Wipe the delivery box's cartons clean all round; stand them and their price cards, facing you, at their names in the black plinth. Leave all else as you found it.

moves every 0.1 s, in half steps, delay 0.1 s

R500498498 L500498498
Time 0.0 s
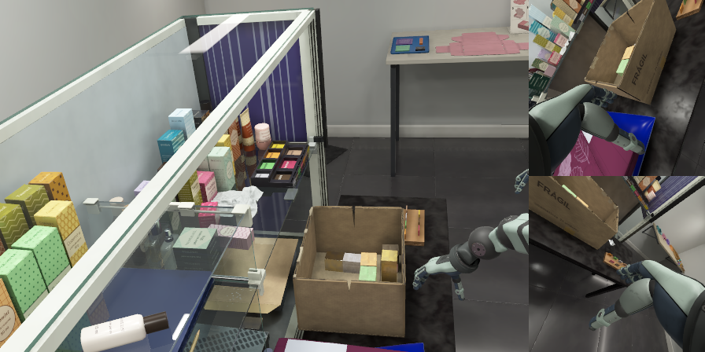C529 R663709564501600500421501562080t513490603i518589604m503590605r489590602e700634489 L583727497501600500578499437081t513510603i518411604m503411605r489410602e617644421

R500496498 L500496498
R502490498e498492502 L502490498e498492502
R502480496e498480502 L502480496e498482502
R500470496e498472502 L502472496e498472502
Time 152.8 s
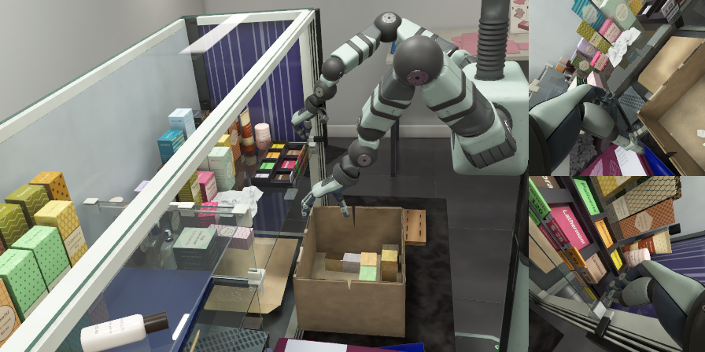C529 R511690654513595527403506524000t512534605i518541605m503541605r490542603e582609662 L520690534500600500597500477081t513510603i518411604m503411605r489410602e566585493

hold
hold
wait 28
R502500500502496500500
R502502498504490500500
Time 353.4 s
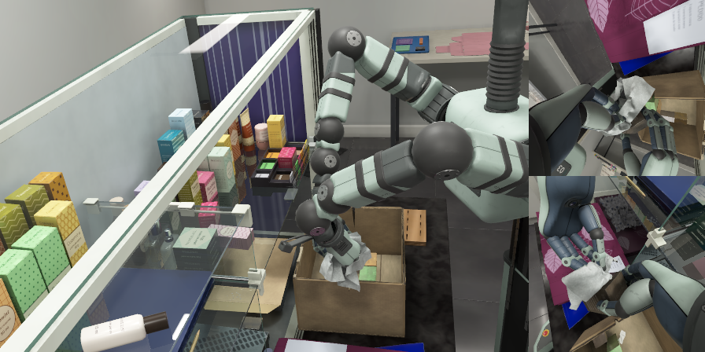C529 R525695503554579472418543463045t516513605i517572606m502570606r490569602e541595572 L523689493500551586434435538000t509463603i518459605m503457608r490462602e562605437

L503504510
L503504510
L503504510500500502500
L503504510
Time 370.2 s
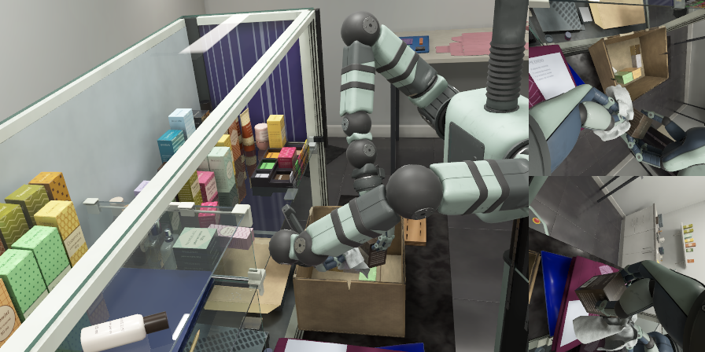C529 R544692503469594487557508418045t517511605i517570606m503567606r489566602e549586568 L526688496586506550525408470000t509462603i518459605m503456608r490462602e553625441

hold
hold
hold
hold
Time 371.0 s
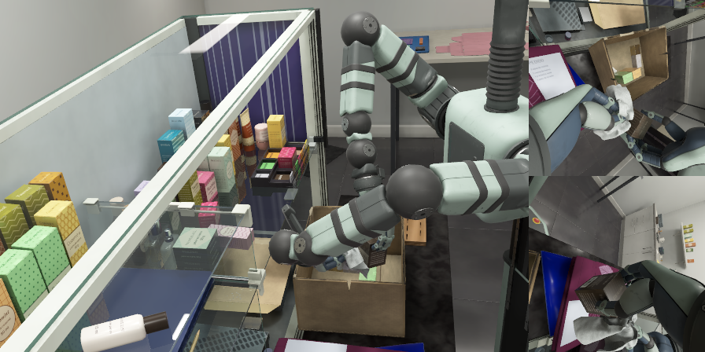C529 R544692503469594487557508418045t517511605i517570606m503567606r489566602e549586568 L526688496586506550525408470000t509462603i518459605m503456608r490462602e553625441

hold
hold
hold
hold
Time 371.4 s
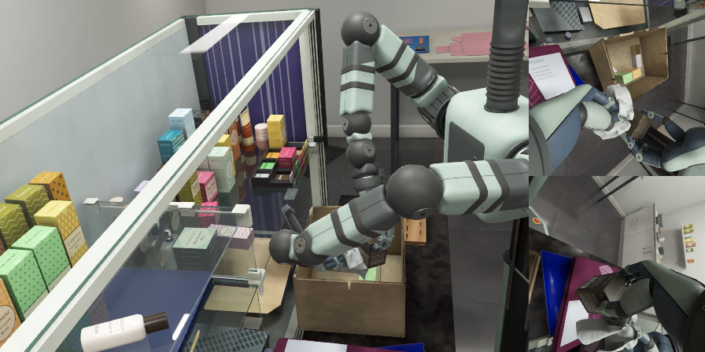C529 R544692503469594487557508418045t516511605i517570606m503568607r489566602e549586568 L526688496586506550525408470000t509462603i518459605m503456608r490462602e553625441

hold
hold
hold
R501496512 L505502490
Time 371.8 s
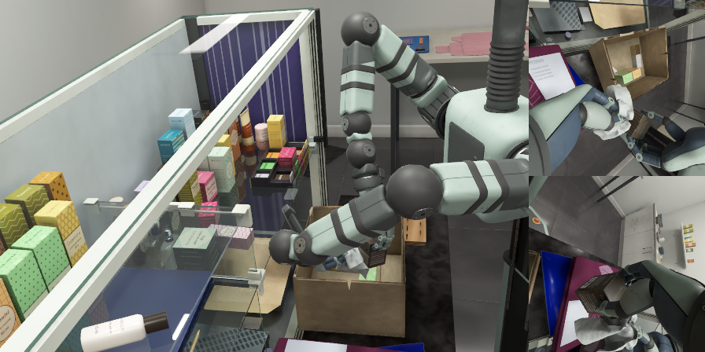C529 R544692503469594487557508418045t516511605i517570606m503568607r489566602e549586568 L526688496586506550525408470000t509462603i518459605m503456608r490462602e553625441

R496494526502502500500 L508506473
R491494543506510496500t499535490 L513510455500498500500
R490496557511520489500 L516514439498494496500
R485504569519536483500 L513512427491484491500
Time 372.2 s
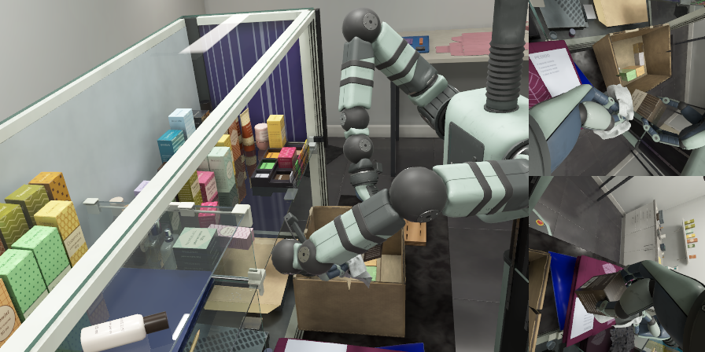C529 R542691512472596494551509414045t516511605i517570606m503568607r489566602e551585574 L528691487585506552524407471000t509462603i518459605m503456608r490462602e555624436

R479512576526550478500 L510508423485472487500
R477518576532562476500 L505502425476456480500
R477520572534570473500 L501496430470442472500
R479518572534574475500 L503492432467434466500
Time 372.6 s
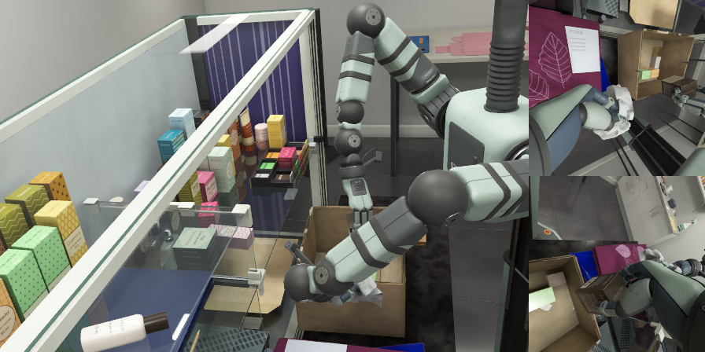C529 R538695530495597524511524404045t516511605i517570606m503568607r489566602e554583576 L527691471565505576515401494000t509462603i518459605m503456608r490462602e562619426

R481514572533576480500 L507490435467430464500
R481508570533578484500 L518492439469430462500
R481504570531578486500 L528496438471430460500
R481500568529578490500 L536500439471432458500e554464472
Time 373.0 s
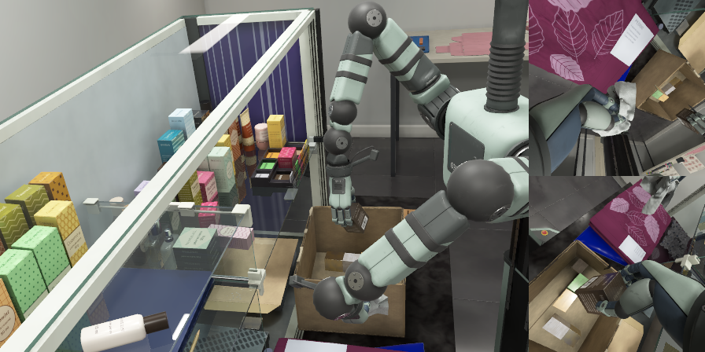C529 R534697546529587540462549421045t516511605i517570606m503568607r489566602e554582574 L529691457519514597481403517000t509462603i518460605m503456608r490462602e575610415

R481496568530580494500t500535490 L542502443473436458500
R483494567530580498500 L543502453477444462500
R483490565528580502500 L539502463482456469500
R483488563529580506500 L528502476488470479500
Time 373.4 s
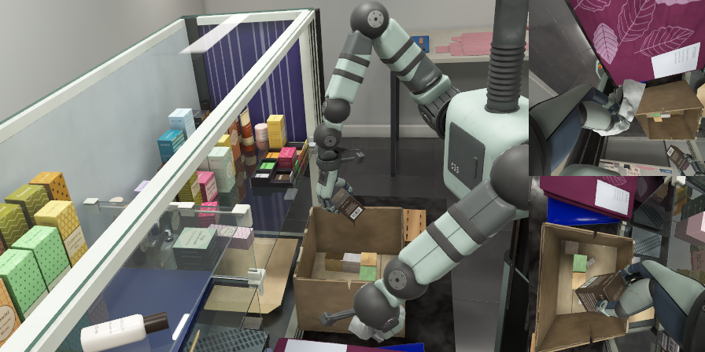C529 R531696560554578532428563470045t517511605i517570606m503568607r489566602e555582573 L536692446483531593447417518000t508462603i518460605m503456608r490462602e586604411

R483486563529580508500 L517500489493484486500
R483482565527580510500 L508500495496494494500
R485478563527580514500
R486476561527578518500 L502498502500500500500
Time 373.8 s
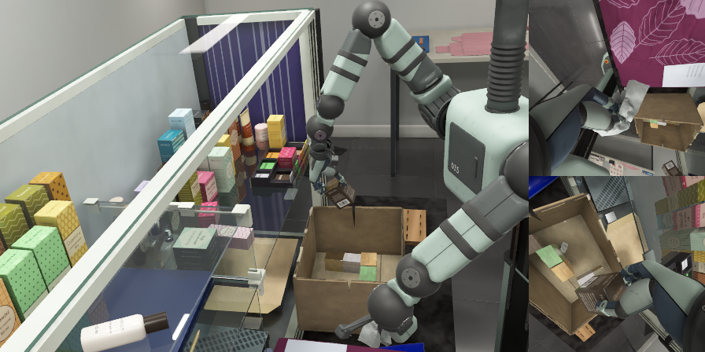C529 R527692574562578511424556531045t517512605i517570606m503568607r489566602e556581571 L538693443478536591441421516000t508462603i518460605m503456608r490462602e588603410

R486474561528578520500
R489470563530578524500e498498498
R492468561530576526500e500498498
R492466561528576528500
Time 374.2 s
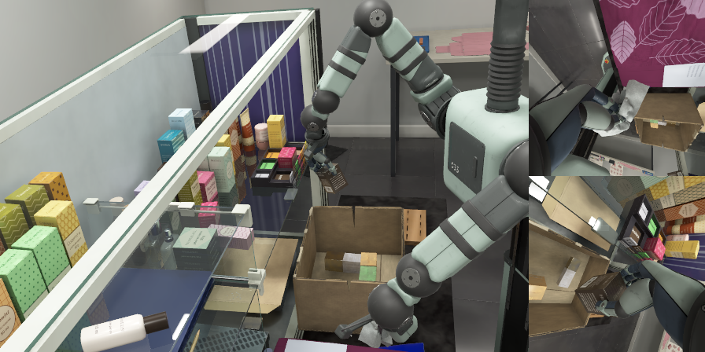C529 R524686587549587495451532581045t517512605i517570606m503568607r489566602e557580571 L538692443478535591441421516000t508462603i518460605m503456608r490462602e588602410

R490464561528572530500
R482466555526564528500
R472472550524554522500 L502498502
R453480544517538515500
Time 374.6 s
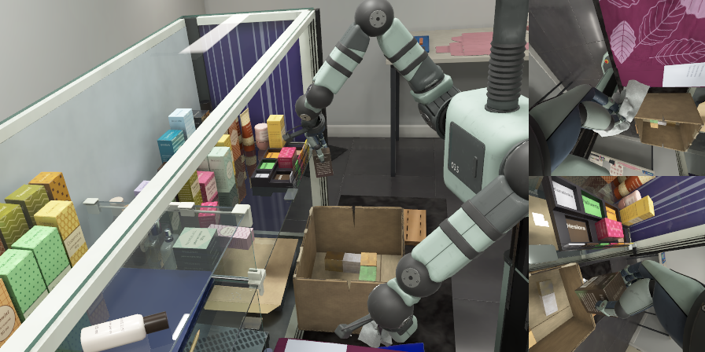C529 R519679599527596495493507599045t517512605i517570606m503568607r489566602e556581570 L538692444478535591441421516000t508462603i518460605m503456608r490462602e588603410

R434488535511524509500
R424494526508512499500
R421498520507502491500
R429498513509498487500
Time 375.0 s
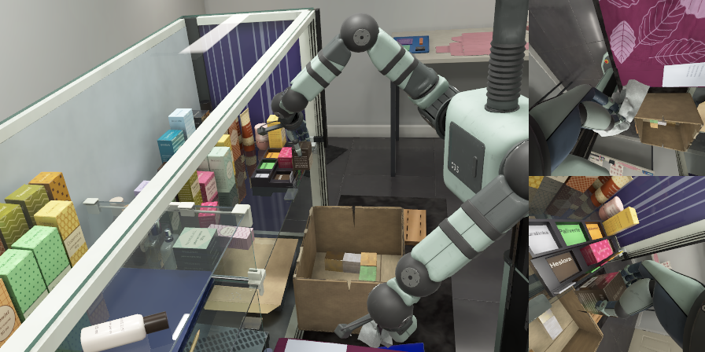C529 R502678605526597499504500600045t517512605i517570606m503568607r489566602e545591565 L538692444478535591441421516000t508462603i518460605m503456608r490462602e588603410

R441496510509498485500
R452498507507498485500
R464502505505498490500
R476508504504498494500
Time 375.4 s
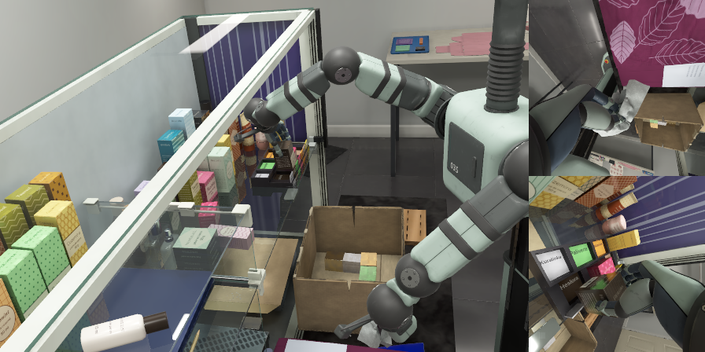C529 R491678607536593504503494600045t517512605i517570606m503568607r489566602e535606557 L538692444478535591441421516000t508462603i518460605m503456608r490462602e588602410

R488514505
R496518504
R500518502
R502514500
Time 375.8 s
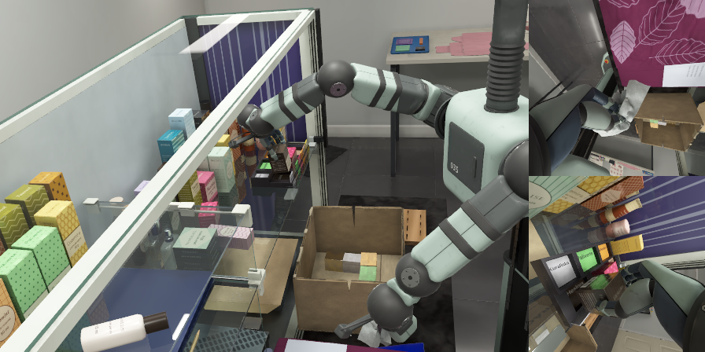C529 R489682607538593505503494600045t517512605i517570606m503568607r489566602e533611557 L538692444478535591441421516000t508462603i518460605m503456608r490462602e588602410

R504508502
R504502502
hold
hold
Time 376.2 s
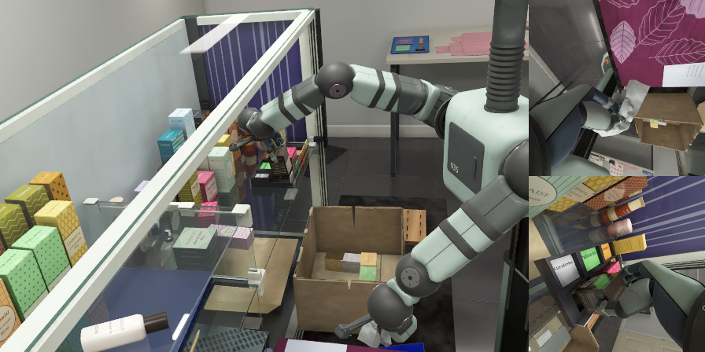C529 R489683607537593505503494600045t517512605i517570606m503568607r489566602e532611557 L538692444478535591441421516000t508462603i518460605m503456608r490462602e588602410

hold
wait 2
R504498504
hold
hold
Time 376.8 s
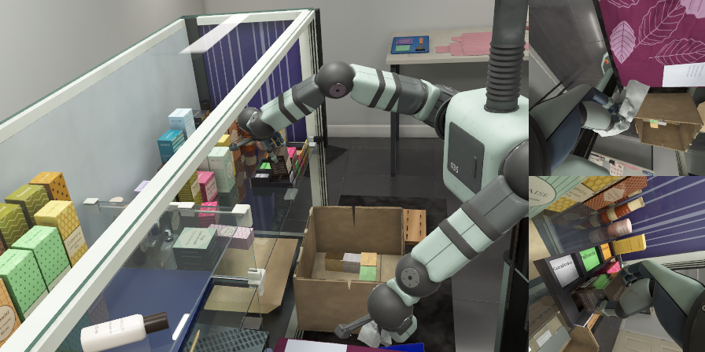C529 R489683608537593505503494600045t517512605i517570606m503568607r489566602e532611557 L538692444478535591441421516000t508462603i518460605m503456608r490462602e588602410

hold
R502500502
R502502502
R504506502502500500500
R504508502
R502510500
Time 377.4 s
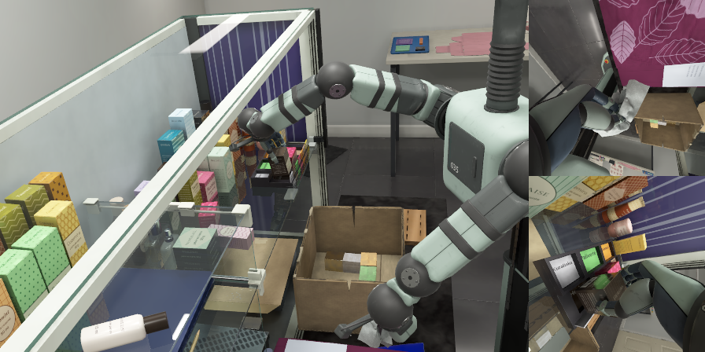C529 R489684608537593506503493600045t517512605i517570606m503568607r489566602e532612557 L538692444478535591441421516000t508462603i518460605m503456608r490462602e588602410

R502510502
R500508502502500498500
R498504498
R498502496500500502500
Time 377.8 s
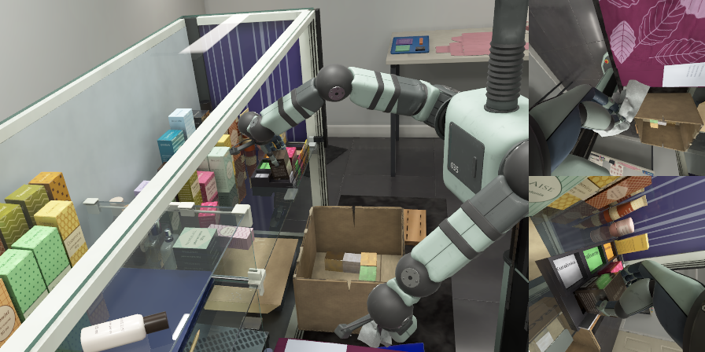C529 R488686608538592506503492600045t517512605i517570606m503568607r489566602e531615557 L538692444478535591441421516000t508462603i518460605m503456608r490462602e588602410

R498500498498500504500
R502500502496502506500
R508500503493502513500
R513502507491500517500
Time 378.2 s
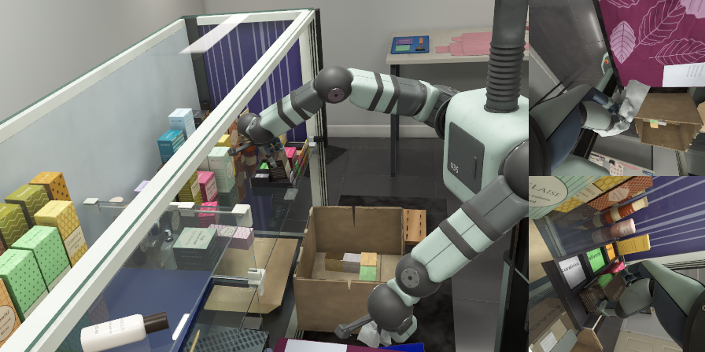C529 R488686607535594504504494600045t517512605i517570606m503568607r489566602e532611560 L538692443478535591441421516000t508462603i518460605m503456608r490462602e588602410

R513504507491500517500
R512504505493500515500
R510506503495500510500
R506508504496500506500
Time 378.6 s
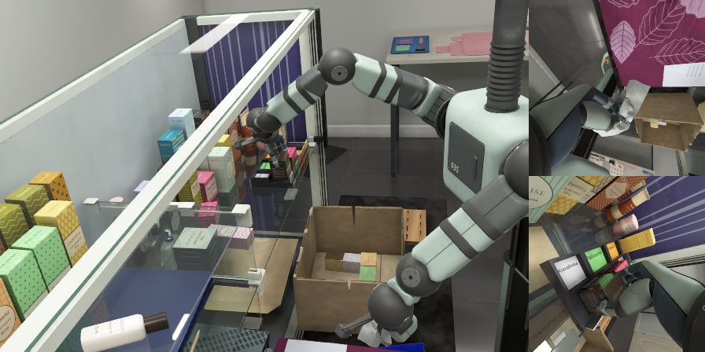C529 R490688608524597499504500600045t517512605i517570606m503568607r489566602e535603566 L538692444478535591441421516000t508462603i518460605m503456608r490462602e588602410

R504508504
R504508502
R506506502
R506504502
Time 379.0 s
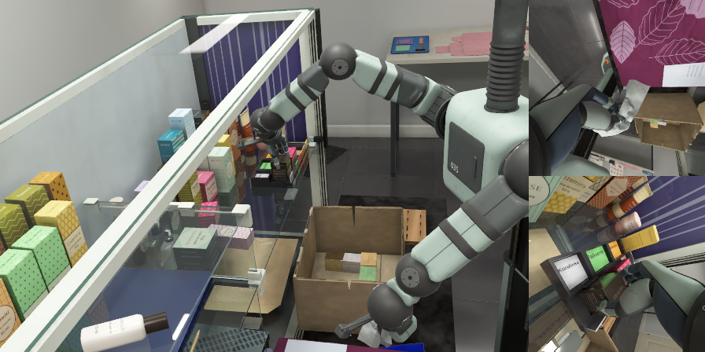C529 R490689608522598498504501600045t517512605i517570606m503568607r489566602e536603568 L538692444478535591441421516000t508462603i518460605m503456608r490462602e588602410

hold
hold
hold
R502500502500500500500
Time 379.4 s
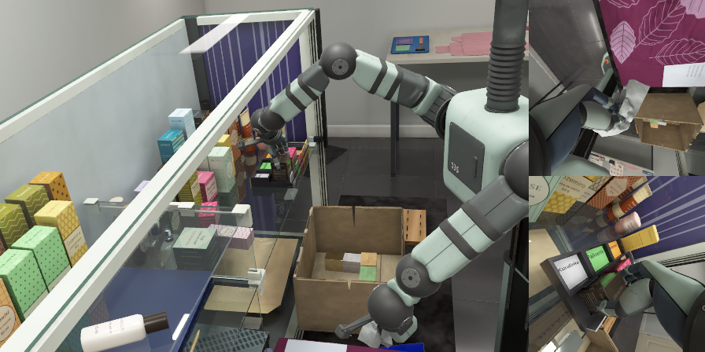C529 R490689608522598498504501600045t517512605i517570606m503568607r489566602e536603568 L538692443478535591441421516000t508462603i518460605m503456608r490462602e588602410

hold
hold
hold
R502498502
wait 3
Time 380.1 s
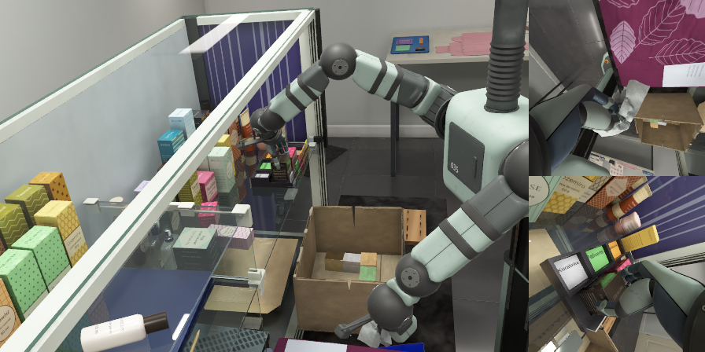C529 R490689609522598498504501600046t517511605i517571606m502568607r489566602e536603568 L538692444478535591441421516000t508462603i518460605m503456608r490462602e588602410

R502500502t499525495i500491500m500486497r500497500
Rt499507499i500497500m500496499r500499500
Rt500499500i500501500m500501500r500501500
hold
Ri500501500m500501500r500501500
Rt500501500i500501500r500502500
Rt500498500i500503500m500503500r500504500
Rt498493499i500508500m501507499r500507500
Rt496492500
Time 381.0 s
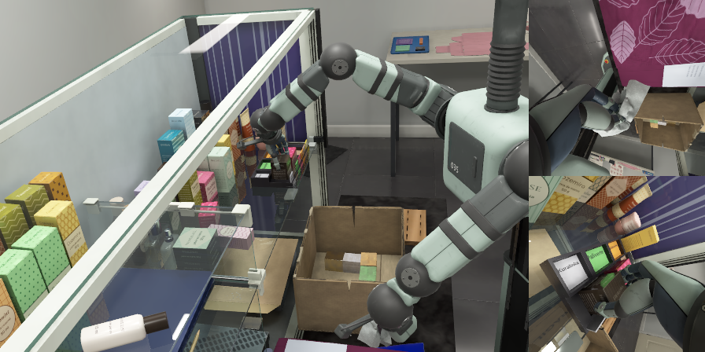C529 R490689609522598498504501600052t518508605i517574606m503571607r489570602e536603568 L538692444478535591441421516000t508462603i518460605m503456608r490462602e588602410

Rt496496500i500504500m501503499r501504500
R504498500t497500500i500500499m500499499
R506496500t498503500i501498500
R510490499
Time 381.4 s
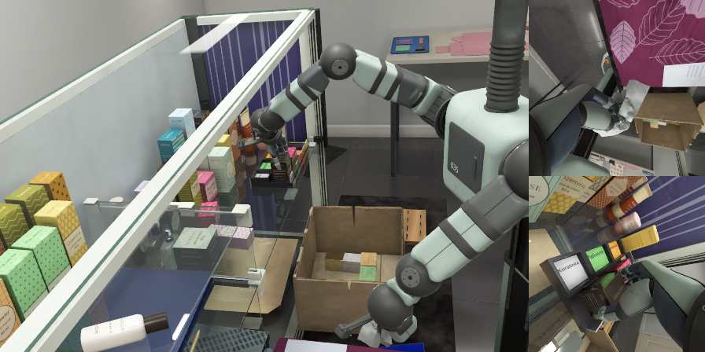C529 R490689608522598498504501600062t513503605i517579606m503575605r490575602e536603568 L538692444478535591441421516000t508462603i518460605m503456608r490462602e588602410

R522482498i500498500
R536476493i500497500
R557478488498500498500
R575484484i500498500
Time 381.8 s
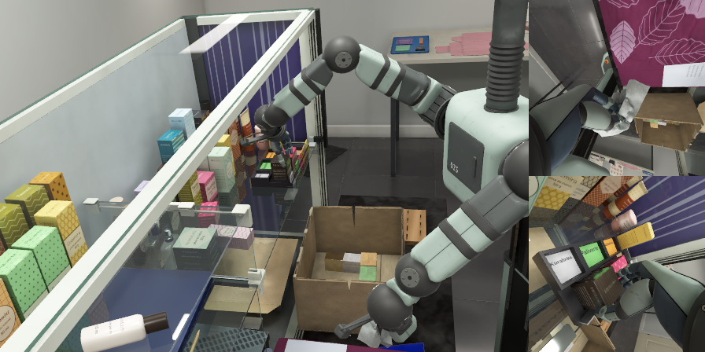C529 R496685607522598498504501600058t513504605i518576606m503574605r490575602e541595569 L538692444478535591441421516000t508462603i518460605m503456608r490462602e588602410

R591494481500502500500
R595506479502502502500
R583526480506504506500
R567546479511508509500
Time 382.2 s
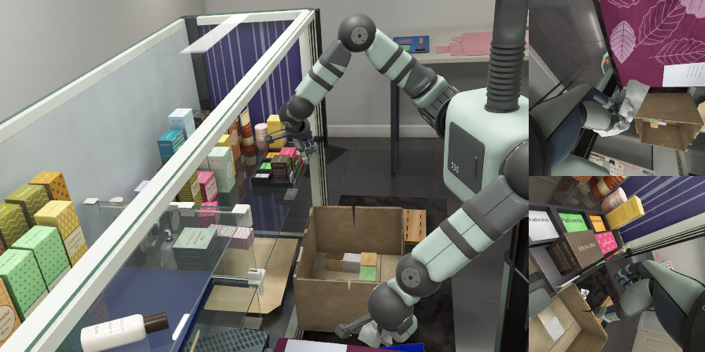C529 R515685603521598499505500600058t513504605i518575606m503574605r490575602e549586572 L538692444478535591441421516000t508462603i518460605m503456608r490462602e588603410

R545568479517512517500
R528584478520512523500
R524594474520514525500
R526596472516514529500
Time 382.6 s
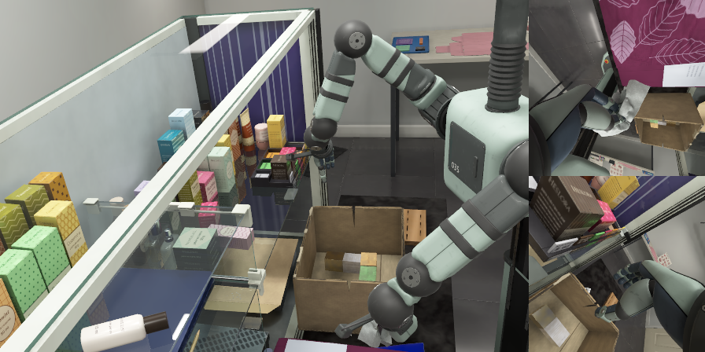C529 R524702598507599511514488598058t513504605i518575606m503574605r490575602e539598565 L538692444478535591441421516000t508462603i518460605m503456608r490462602e588603410

R532594470510512529500
R534592469506512528500
R530594476502510524500
R523596484499506520500
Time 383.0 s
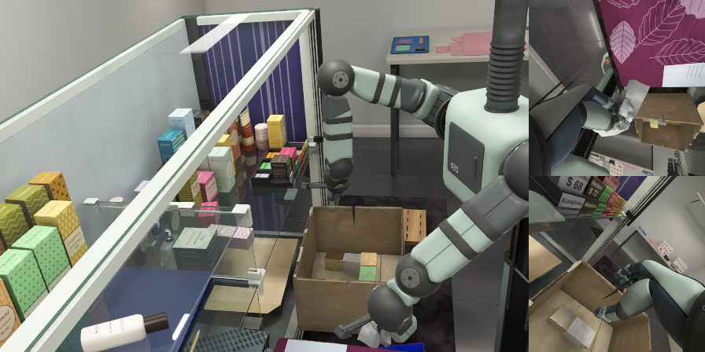C529 R530723591488598519526485595058t513504605i518575606m503574605r490575602e530619556 L538692443478535591441421516000t508462603i518460605m503456608r490462602e588602410

R512598495499504512500
R502600504500502506500
R495600508
R493594511
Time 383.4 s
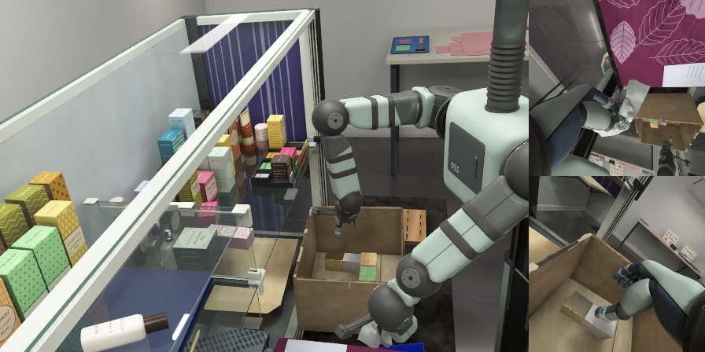C529 R531745590481596519529487595058t513504605i518575606m503574605r490575602e527642552 L538692443478535591441421516000t508462603i518460605m503456608r490462602e588602410

R493578511
R495562508
R498540506
R500522504
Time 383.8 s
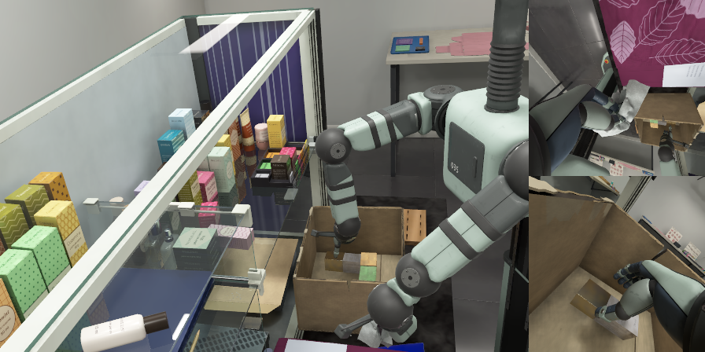C529 R529762591481596519530487595058t513504605i518575606m503574605r490575602e529656552 L538692444478535591441421516000t508462603i518460605m503456608r490462602e588602410

R500508502
hold
hold
hold
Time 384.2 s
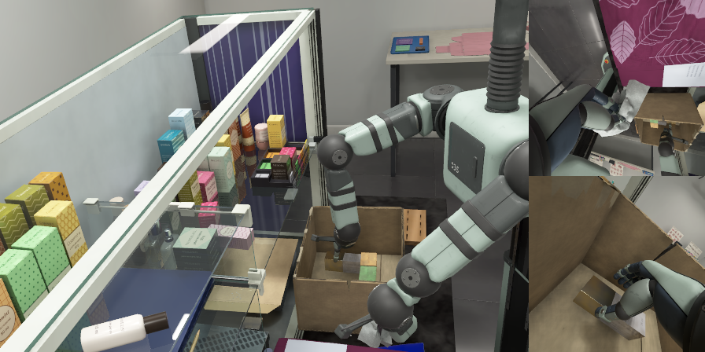C529 R529764592481596519529487595058t513504605i518575606m503574605r490575602e529657553 L538692443478535591441421516000t508462603i518460605m503456608r490462602e588603410

hold
R500500502
hold
R500500502
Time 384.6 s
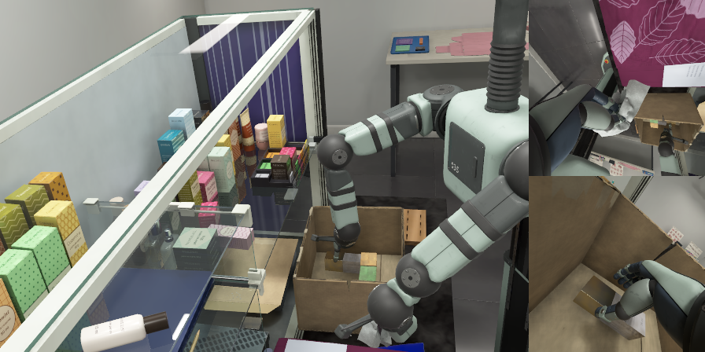C529 R529764592481596519529487595058t513504605i518575606m503574605r490575602e529657553 L538692443478535591441421516000t508462603i518460605m503456608r490462602e588603410

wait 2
R502500502t500499500i500501500m500501500r500501500
R502506504t500498500i500502500m500502500r500502500
R500516504
R498524504500500502500
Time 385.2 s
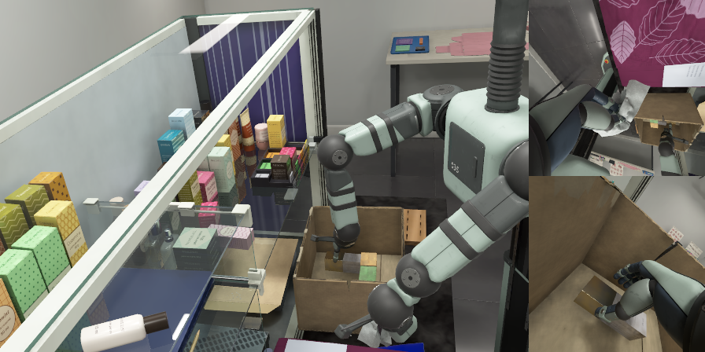C529 R529765592481596519529487595060t512503605i518576606m503576605r490576602e529659553 L538692443478535591441421516000t508462603i518460605m503456608r490462602e588603410

R498528504t500499500
R498528506
R498528504
R498522504
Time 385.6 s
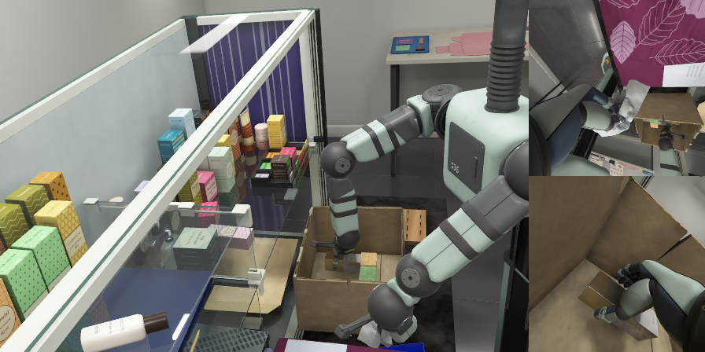C529 R528771593480596519530487595061t512502605i518577606m503576605r490577602e531665553 L538692443478535591441421516000t508462603i518460605m503456608r490462602e588602410

R500516504
R502508502500498500500
hold
hold
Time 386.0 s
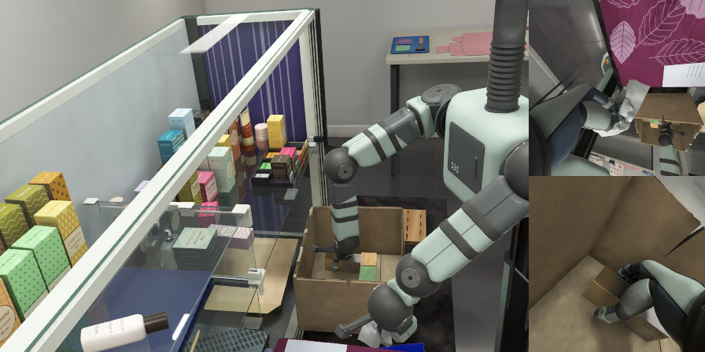C529 R528774593480596519529487595061t512502605i518577606m503576605r490577602e532667553 L538692444478535591441421516000t508462603i518460605m503456608r490462602e588602410

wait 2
R500500502t500503500i500498500m500496500r500496500
Rt500504500i500497500m500495500r500495500
Rt500504500m500495500r500495500
Rt500504500i500497500m500495500r500495500
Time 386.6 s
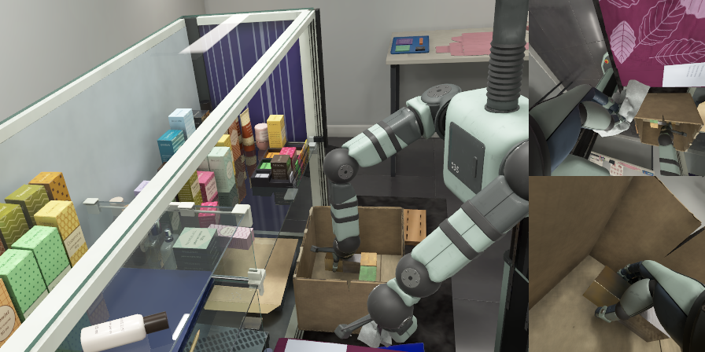C529 R528774593480596519529487595055t512505605i518574606m503572605r490572602e532667553 L538692443478535591441421516000t508462603i518460605m503456608r490462602e588603410

Rt500504500i500497500m500495500r500495500
Rt500504500i500497500m500495500r500495500
Rt500504500i500497500m500495500r500495500
Rt500504500i500496500m500495500r500495500
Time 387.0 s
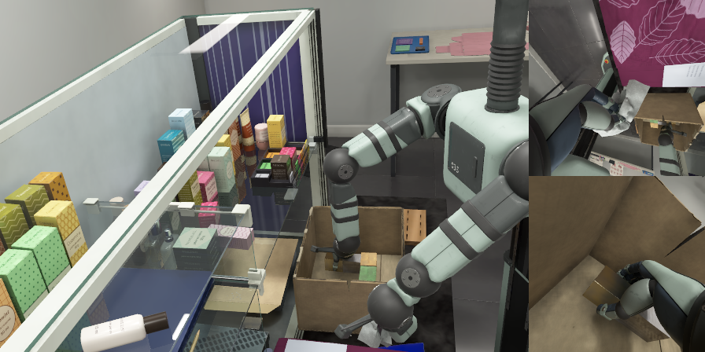C529 R528774593480596519529487595046t513510605i518571606m503566605r490566602e532667553 L538692443478535591441421516000t508462603i518460605m503456608r490462602e588603410

Rt500504500m500495500r500495500
Rt500504500i500496500m500498500r500495500
Rt500499500i500495500m500501500r500501500
Ri500495500r500501500
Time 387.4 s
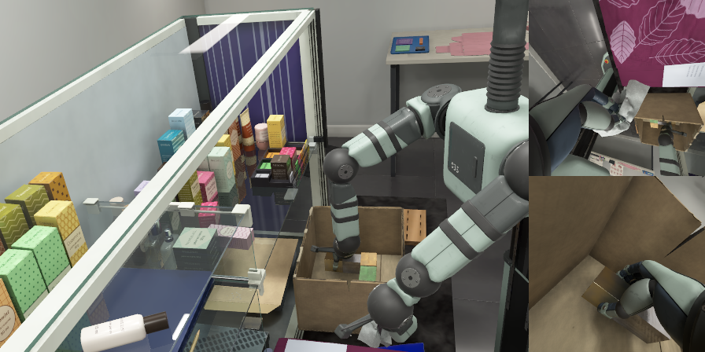C529 R528774593480596519529487595041t513511605i518566606m503564605r490563602e532667553 L538692443478535591441421516000t508462603i518460605m503456608r490462602e588603410

Ri500494500
Ri500494500
Rt500504500i500497500m500499500
Rt500505499i500499499
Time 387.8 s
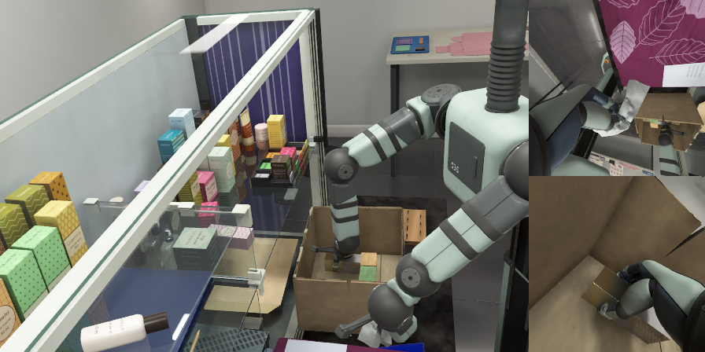C529 R528774593480596519529487595041t512509605i518562606m503565605r490564602e532667553 L538692443478535591441421516000t508462603i518460605m503456608r490462602e588603410

R502496500t500506500i500498499m500498500
R502494502
R504488502
R506480502
